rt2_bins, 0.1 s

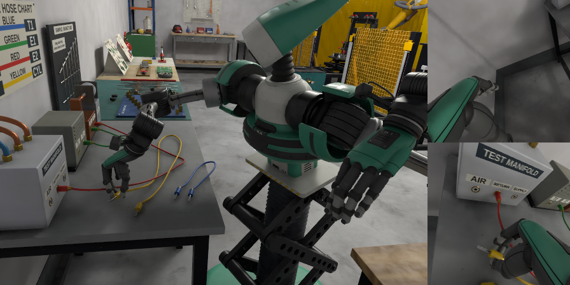R 541 -104 51, 3 15 -99, 55 -83 -11, 10, tips 13 31 124, 24 56 126, 6 58 125, -10 43 56, -22 42 51. L 261 402 233, 0 0 -100, -100 0 0, 96, tips 15 12 123, 21 -106 124, 4 -106 125, -13 -107 122, -28 -104 102. Base. Camera 733 667 520, -50 -78 -38, -85 52 5

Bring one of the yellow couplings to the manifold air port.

0 131 128 129 131 130 118 255 128 128 128 128 128 128 128 128 128 128 128 128 128 128 128 128 128 128 128 128 128 0 128 128 128 128 128 128 128 128 128 128 128 128 128 128 128 128 128 128
